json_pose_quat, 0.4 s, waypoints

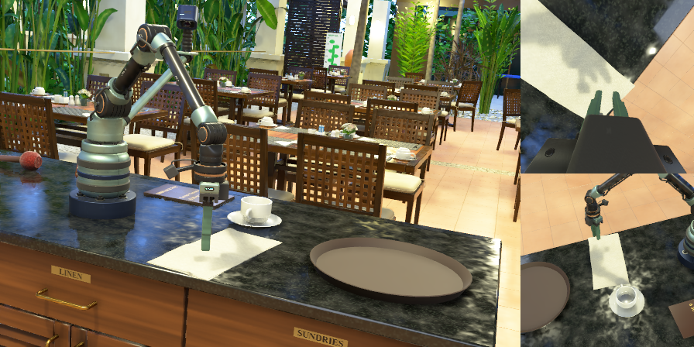R 424 -226 59, 1 0 -100, 46 -89 1, 20. Camera 968 -1354 492, -35 91 -21, 92 37 8
{"arm": {"position": [0.424, -0.226, 0.059], "rotation": [0.002, 0.972, 0.236, 0.003], "gripper": 0.020}}

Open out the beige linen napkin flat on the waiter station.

{"arm": {"position": [0.444, -0.184, 0.058], "rotation": [0.002, 0.895, 0.447, 0.002]}}
